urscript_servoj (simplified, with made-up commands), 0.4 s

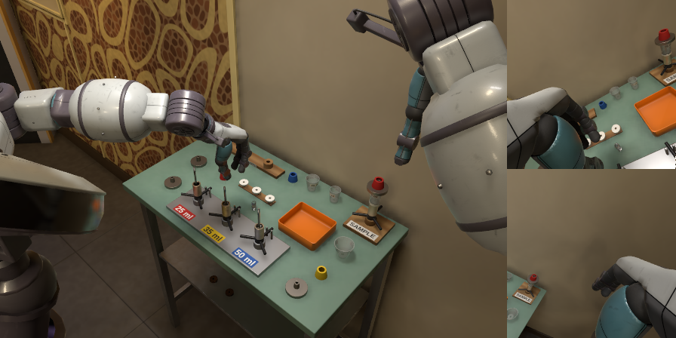R joints 114 37 -47 107 67 -115 55, 678 -143 544, 0 0 -100, 100 0 0, 119, tips 21 -13 152, 30 130 154, 6 130 155. L joints 100 73 -78 123 54 -74 65, 661 342 192, -1 -1 -100, -98 -19 1, 23, tips 21 -37 153, 34 -80 155, 9 -80 154. Torso joints 481. Base. Camera 120 -386 934, 50 59 -63, 75 -66 -2
right: servoj([1.9878, 0.6379, -0.8185, 1.8730, 1.1619, -2.0117, 0.9528])
right: rq_move(0)
right: set_thumb([0.021, -0.013, 0.152])
right: set_index([0.030, 0.130, 0.154])
right: set_middle([0.006, 0.130, 0.155])
left: servoj([1.7398, 1.2689, -1.3624, 2.1448, 0.9452, -1.2911, 1.1376])
left: rq_move(206)
left: set_thumb([0.021, -0.037, 0.153])
left: set_index([0.034, -0.080, 0.155])
left: set_middle([0.009, -0.080, 0.154])
set_torso([0.481])
set_base([0.000, 0.000, 0.0000])

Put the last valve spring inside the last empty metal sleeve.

right: servoj([1.9879, 0.6378, -0.8182, 1.8722, 1.1621, -2.0113, 0.9524])
left: servoj([1.6666, 1.1329, -1.3852, 2.0125, 0.7916, -1.4034, 1.3881])
left: rq_move(205)
left: set_thumb([0.021, -0.036, 0.153])
left: set_index([0.034, -0.080, 0.154])
left: set_middle([0.009, -0.081, 0.154])
set_base([0.000, 0.000, -0.0003])
